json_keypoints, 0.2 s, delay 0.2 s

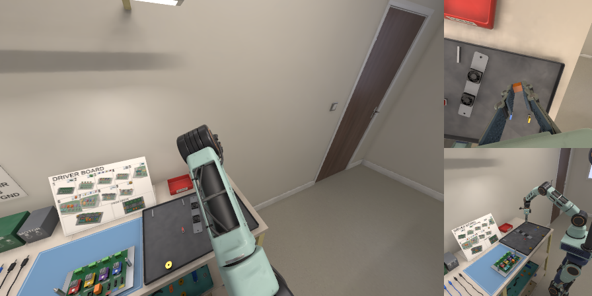R 602 -149 86, 1 0 -100, 45 -89 0, 21. Base. Camera 1 95 742, 78 -38 -51, -44 -90 0
{"arm": {"points": [600.7, -149.0, 205.6, 592.5, -130.9, 85.5, 610.9, -167.2, 85.7]}, "base": [0.0, 0.0, 0.000]}

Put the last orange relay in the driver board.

{"arm": {"points": [568.9, -63.4, 226.8, 563.3, -55.4, 106.8, 575.0, -71.6, 106.8]}, "base": [0.1, 0.1, 0.000]}
